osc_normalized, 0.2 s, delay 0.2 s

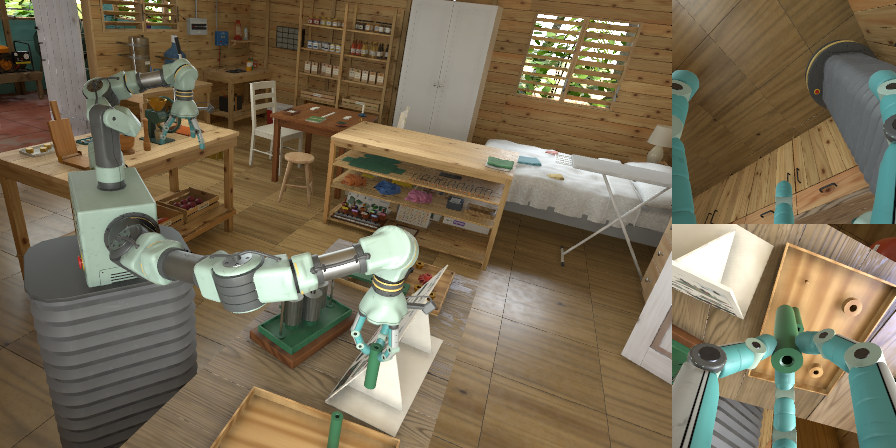R 413 -660 285, 1 0 -100, -89 -46 -1, 19, tips 0 -15 146, 17 10 146, -15 10 146. L 329 437 414, 0 0 -100, 44 -90 0, 142, tips 0 82 147, 71 -41 147, -71 -41 147. Base. Camera -95 -1201 910, 51 74 -43, 85 -52 10

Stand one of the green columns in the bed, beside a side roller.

[0.125, 0.298, 0.080, -0.001, -0.002, -0.047, 0.93, 0.000, 0.000, 0.000, 0.000, 0.000, 0.000, 0.000, 0.000, 0.000, 0.002, 0.003, -0.001, 0.000, 0.000, 0.000, -1.00, 0.000, 0.000, 0.000, 0.000, 0.000, 0.000, 0.000, 0.000, 0.000, 0.000, 0.000, 0.000]
